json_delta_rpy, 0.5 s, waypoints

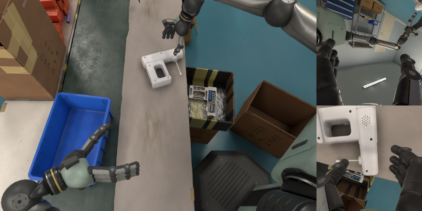R 743 -141 861, 15 31 -94, 90 -44 -1, 85, tips 0 -53 145, 23 51 147, 0 50 147, -23 51 147. L 461 383 1121, -20 -96 -21, 97 -17 -17, 126, tips 0 76 145, 23 -74 147, 0 -74 147, -23 -74 147. Camera 293 411 1686, 29 -30 -91, -70 -71 1

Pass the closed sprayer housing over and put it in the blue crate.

{"right": {"position": {"x": 4.5, "y": 10.7, "z": -27.1}, "rotation": {"roll": 0.0, "pitch": 0.0, "yaw": 0.1}, "thumb": {"thumb_x": 0.0, "thumb_y": 0.6, "thumb_z": -0.1}, "index": {"index_x": 0.0, "index_y": -0.3, "index_z": -0.1}, "middle": {"middle_x": 0.0, "middle_y": -0.3, "middle_z": 0.0}, "ring": {"ring_x": 0.0, "ring_y": 0.5, "ring_z": 0.2}}, "left": {"position": {"x": 0.2, "y": 0.2, "z": -0.3}}}
